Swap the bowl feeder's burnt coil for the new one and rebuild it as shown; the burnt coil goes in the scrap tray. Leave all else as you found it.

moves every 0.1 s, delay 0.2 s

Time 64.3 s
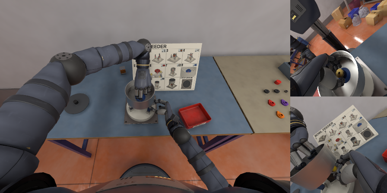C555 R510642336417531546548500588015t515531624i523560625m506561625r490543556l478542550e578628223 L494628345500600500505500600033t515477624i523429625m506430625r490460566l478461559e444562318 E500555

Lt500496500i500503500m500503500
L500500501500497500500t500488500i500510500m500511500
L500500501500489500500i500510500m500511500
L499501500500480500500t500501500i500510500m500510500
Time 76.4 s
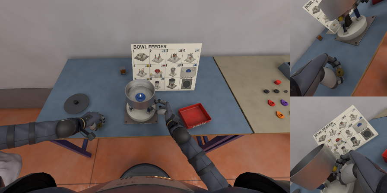C555 R510643336417531546548500588015t515531624i524560625m506561625r490543556l478542550e577628223 L436665315500600500460500408021t515471624i524434625m506435625r490457556l478459551e368571261 E500555

hold
Rt500508498i499497500m500494498 Lt502488497i499507498m500504499
R500500500500499500500t500503499i500499500m500498499 Lt501496499i500502499m500502499
Rt500499500i500501500m500501500 Lt500501500i500499500m500499500
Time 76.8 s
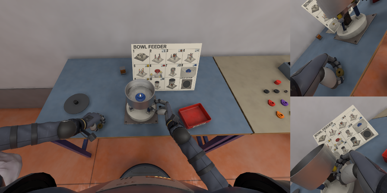C555 R510643336417531546548500588015t515531624i524560625m506561625r490543556l478542550e577628223 L437665315500600500460500408021t515471624i524434625m506435625r490457556l478459551e368572261 E500555

R501499500500500500500t500498500i500502500m500502500 L500497501t500502500i500498500m500498500
R511496494t500497500i500504500m500503500 L500487501t500503500i500497500m500497500e497490500
R522491489t500496500i500505500m500504500 L502475501t500504500i500496500m500496500
R527486489501498497500t500488500i500513500m500513499r500498504l500500503 L512465505t500509500i500492500m500492500r500502503l500500503
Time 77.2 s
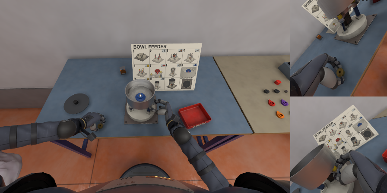C555 R512642335416531545548500588020t515529624i524562625m506564626r490543556l478542550e580628221 L437663315500600500460500408026t515473624i524431625m506433625r490457556l478459551e368570260 E500555

R525484494501496493500i500513500l500499504 L521459510i500494500m500493500r500501503l500501503
R518486500502494488500r500498507l501497506 L526457514t500506500r500502506l501502506
R510489504503492485500m501503500l501499503 L527458515m500498500r500501503l501501503
R507489506503491484500r500500504l501498504 L528459515r500500502l500500503e507493524
